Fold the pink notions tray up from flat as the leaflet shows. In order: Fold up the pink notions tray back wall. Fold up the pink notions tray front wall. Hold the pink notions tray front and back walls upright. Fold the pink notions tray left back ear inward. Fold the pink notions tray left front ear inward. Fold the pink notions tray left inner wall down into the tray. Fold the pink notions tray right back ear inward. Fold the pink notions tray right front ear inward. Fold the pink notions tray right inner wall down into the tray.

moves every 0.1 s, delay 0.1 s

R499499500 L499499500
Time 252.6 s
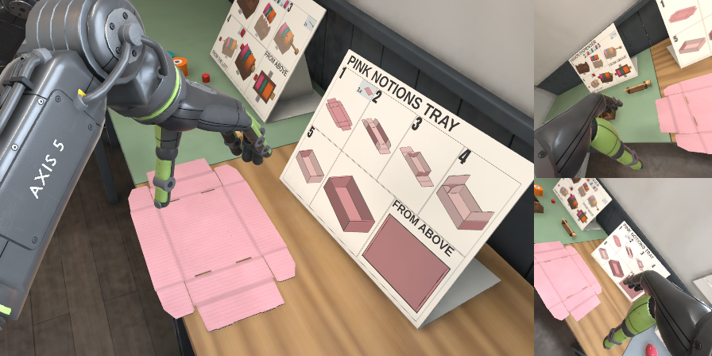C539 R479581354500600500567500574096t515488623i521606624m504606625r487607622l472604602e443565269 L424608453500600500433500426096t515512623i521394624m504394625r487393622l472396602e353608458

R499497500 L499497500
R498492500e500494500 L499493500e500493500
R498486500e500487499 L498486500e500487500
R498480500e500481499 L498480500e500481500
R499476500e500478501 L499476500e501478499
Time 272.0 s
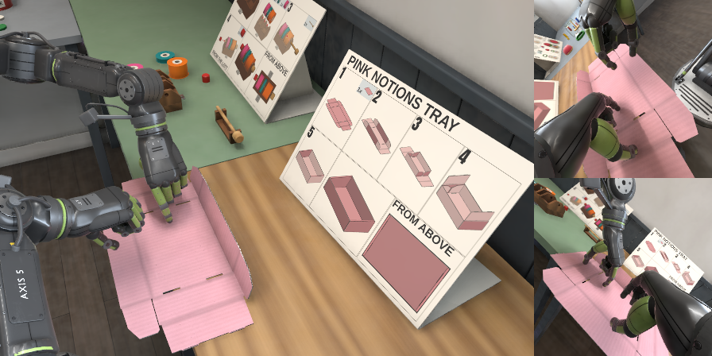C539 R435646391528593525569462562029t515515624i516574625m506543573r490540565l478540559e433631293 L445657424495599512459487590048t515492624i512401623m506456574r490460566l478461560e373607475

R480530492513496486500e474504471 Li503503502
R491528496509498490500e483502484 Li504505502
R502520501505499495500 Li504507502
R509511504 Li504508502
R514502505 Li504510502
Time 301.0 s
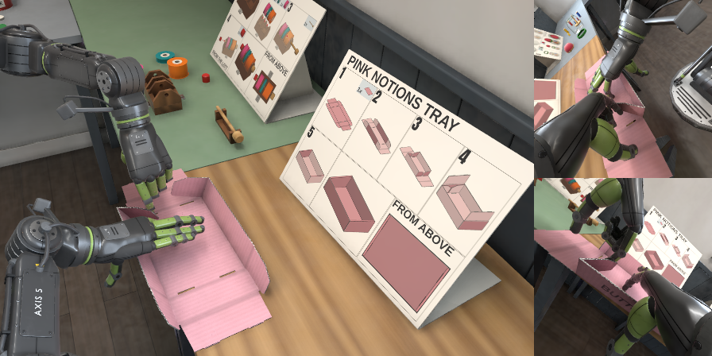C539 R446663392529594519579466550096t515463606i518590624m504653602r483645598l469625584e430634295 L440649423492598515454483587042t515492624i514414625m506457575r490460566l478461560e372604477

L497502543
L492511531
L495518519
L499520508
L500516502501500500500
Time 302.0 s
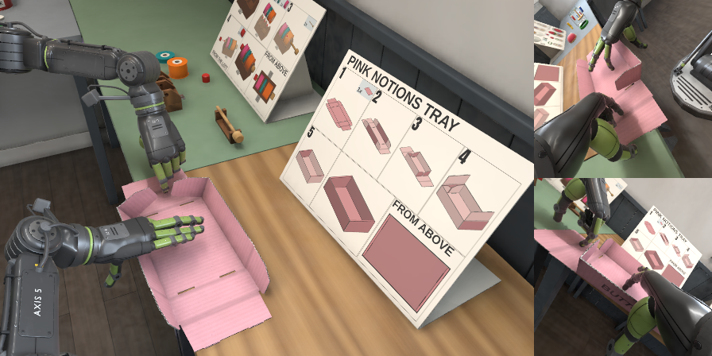C539 R446663392529594518579466550096t515463606i518591624m504653602r483645597l469625584e430634295 L441656442493599513454485588040t515492624i516417625m506457575r490460566l478461560e365604480

R503495501497500503500e508495504 Li499496501
R506485502496499505500e514492507 Li499495500
R509478505497497505500e516490508 Li499494500e501498500
R511479506497496505500 Li499493500
R516481508496496505500
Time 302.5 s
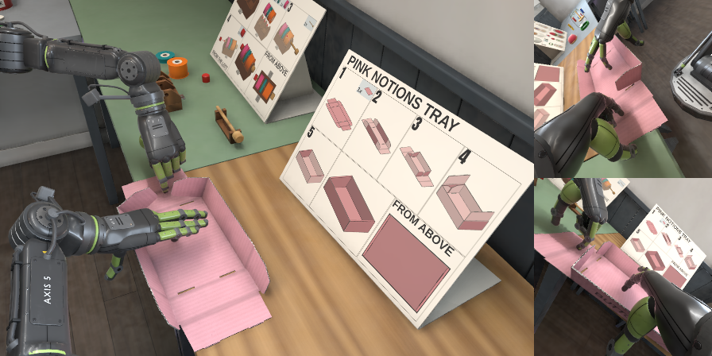C539 R447658393524596515580472553096t515463606i519587624m504653602r483645597l469625584e434631298 L441656442493599512454486588040t515492624i515417626m506457575r490460566l478461560e365604480

R519483510496496506500 Li499493500
R519488510496496506500 Li499492500
R516494509496497505500 Li498492499
R513497507497499504500
R510498505497500504500 Li498491499
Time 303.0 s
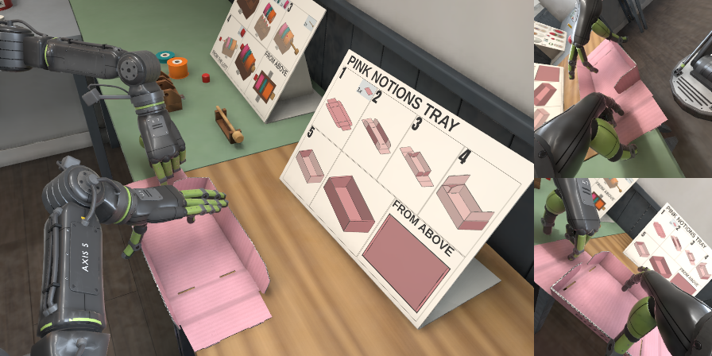C539 R455651398513599509578484560096t516463606i519587624m504653602r483645597l469625584e442625303 L441656443493599512454486588040t515492624i516416626m506457575r490460566l478461560e365603480

R509500504496500505500
R507502503495500507500 Li498491500
R505504502495500507500
R504506501495500507500 Li498491500
R502506501495500507500e505495507 Li498490500
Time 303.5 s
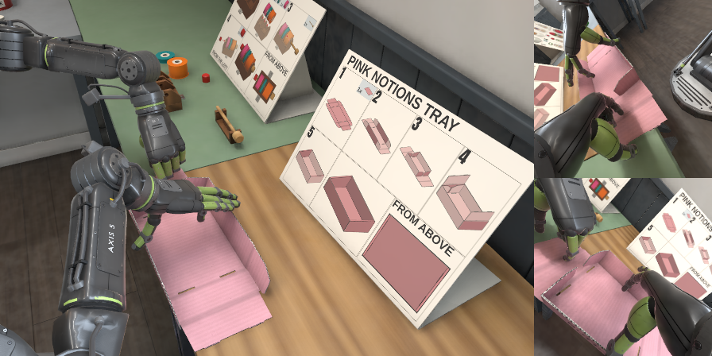C539 R459651400502600501579497561096t516462606i519587624m504653602r483645597l469625584e445623308 L441656443493599512454486588041t515492624i515416625m506457575r490460566l478461560e365603480

R501505500495500506500
R499503499 Li498490499
R498501498
R498501498r499505493 Li498489499
R498501498
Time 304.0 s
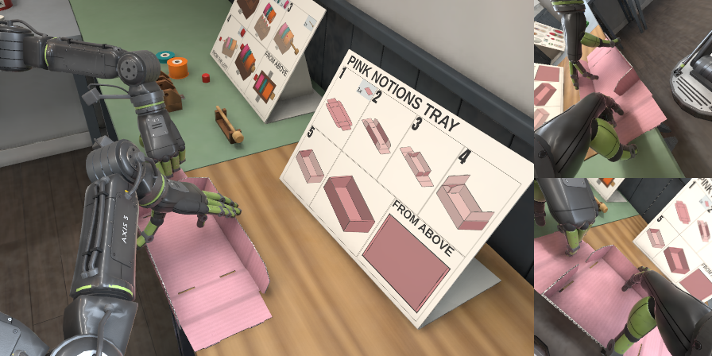C539 R459653399494600495579508561096t516462606i519587624m504653602r483646597l469625584e446621311 L441656443493599512454486588041t515492624i515415625m506457575r490460566l478461560e364603480

R499503499r499505493
R500504500m500499502r499500500
Rr500497504
Rm501497504
Rm501495505r501496504 Li498489499
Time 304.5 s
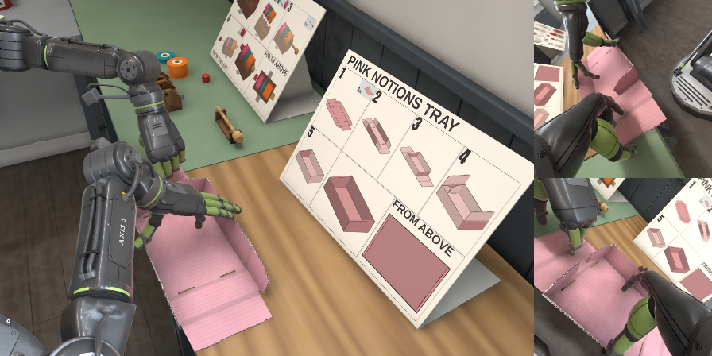C539 R458654399495600495579508561096t515462606i519587624m504655600r481649592l469625584e446622311 L441656443493599513454486588041t515492624i515415626m506457575r490460566l478461560e364603480

Rm502494506r501497503
Li497488499
hold
hold
R500503497
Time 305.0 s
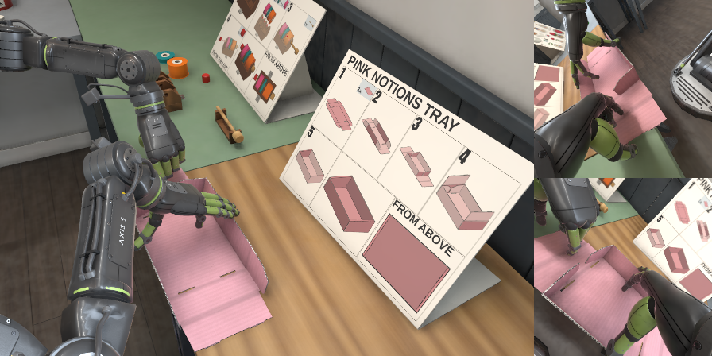C539 R458654399495600495579507561096t515462606i519587624m505652603r482645597l469625584e446622311 L441656443493599512454486588041t515492624i515415626m506457575r490460566l478461560e364603480

R501504495 Li498488498
R501504494500500501500
R501505493
R501506494 L500509499
R502506496
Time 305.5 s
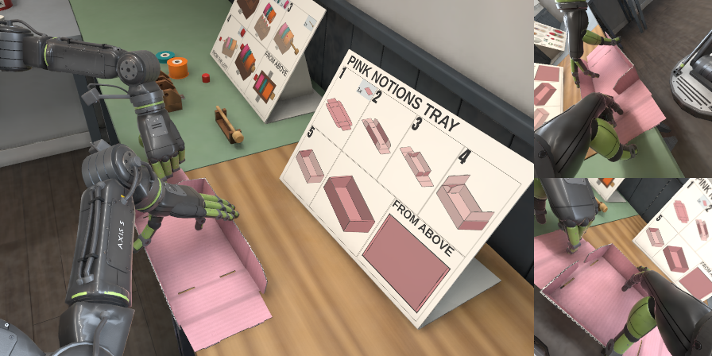C539 R458654398495600496579507561096t517462606i519587624m507652603r483645597l469625584e446622309 L441656443493599512454486588042t515492624i515414625m506457575r490460566l478461560e364603481

R502505498
Rm496504496
Rm494505494
Rm494506493
Rm498502497 Li498489500
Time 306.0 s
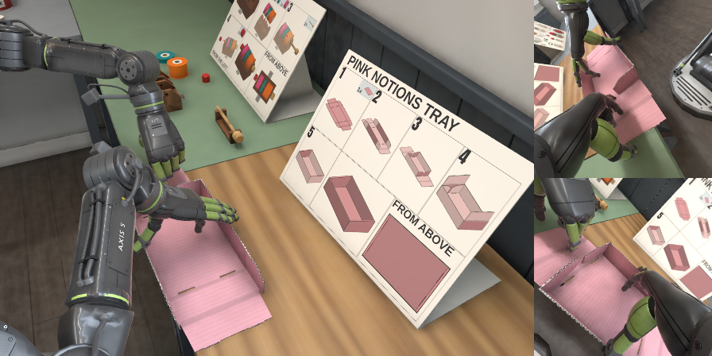C539 R458654397494600495579508561096t518462606i519587624m503654601r483645597l469625584e446622309 L441656443493599513454486588042t515492624i515414625m506457575r490460566l478461560e364603480

Rm502499502
Rm504497504 L500507499
R502504500r499500501 L500501498
R501504501m503498502 L498492497501499501500
Rm503498501 L487484497490495494500
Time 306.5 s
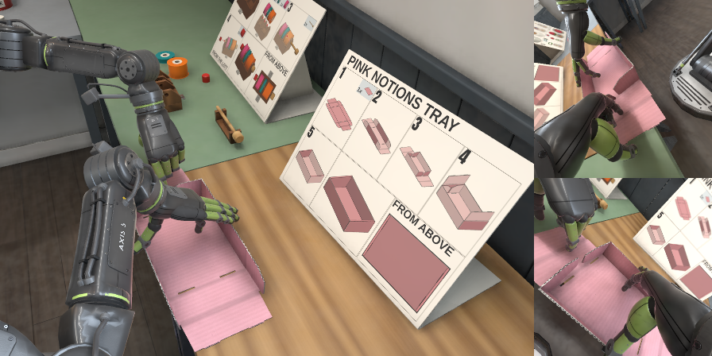C539 R458654397493600494579509561096t518462606i519587624m503655600r482645597l469625584e446622309 L441656443493599513454485588043t515492624i514411626m506457575r490460566l478461560e364603481

Rm503498501r501500500 L474479500478489487500i502505500
R498504499m500499501r500504494 L466484500473483482500i502509501
Rm499501500r500505493 L468489497472480479500i502509500e419494507
Rm498501500r500504493 L479494497480484484500e445489503
L492497499i500503500e477493501
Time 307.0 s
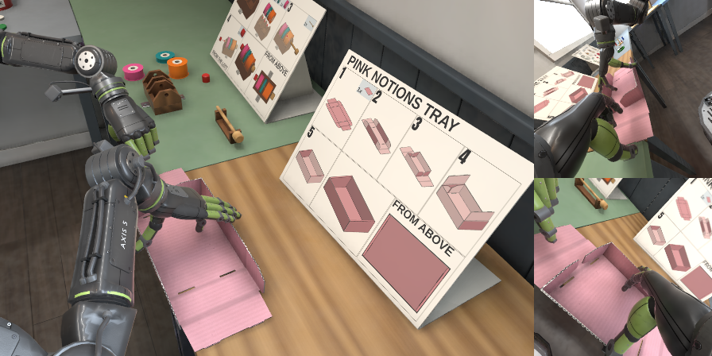C539 R458654398493600494579509561096t516462606i519587624m505653602r482649593l469625583e446622309 L429649441519596478438529573043t515492624i515412626m506457575r490460566l478461560e335602486

Rr500495507 L500499498498498498500i500501500
Rm499497502
hold
hold
Rr500499500
